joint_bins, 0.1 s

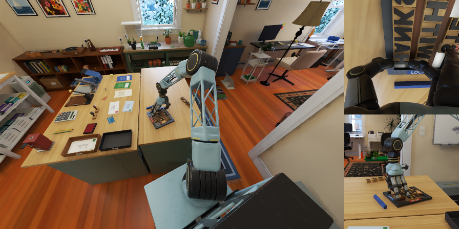R joints 32 54 32 91 -31 45 -81, 782 -116 27, 0 7 -100, -5 100 7, 32, tips 0 -30 157, 30 115 165, 0 26 160, -30 104 172. Torso joints 556. Camera 11 167 846, 60 -31 -74, -45 -89 0

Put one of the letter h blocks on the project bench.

128 127 128 128 128 129 128 29 128 128 128 128 128 128 128 128 128 128 128 128 128
